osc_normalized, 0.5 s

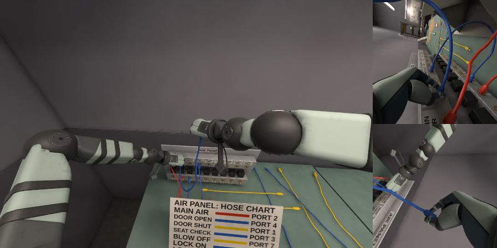R 493 -9 1304, 64 -14 -76, 37 92 14, 3, tips 13 28 104, 13 49 105, 6 38 52, -8 36 47. L 555 84 1036, 47 -10 -88, -4 99 -14, 3, tips 13 -27 105, 14 -47 106, 5 -38 53, -8 -36 47. Base. Camera 145 10 1598, 81 9 -58, 11 -99 0

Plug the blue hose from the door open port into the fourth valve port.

[0.001, 0.000, 0.016, 0.000, 0.000, 0.000, 0.99, 0.000, 0.000, 0.000, 0.000, 0.000, 0.000, 0.000, 0.000, 0.000, 0.000, 0.000, 0.000, 0.012, 0.002, 0.002, 0.000, 0.000, 0.000, 1.00, 0.010, 0.005, -0.005, 0.000, 0.000, 0.000, 0.000, 0.000, 0.000, 0.000, 0.000, 0.000, 0.000, 0.000, 0.000]
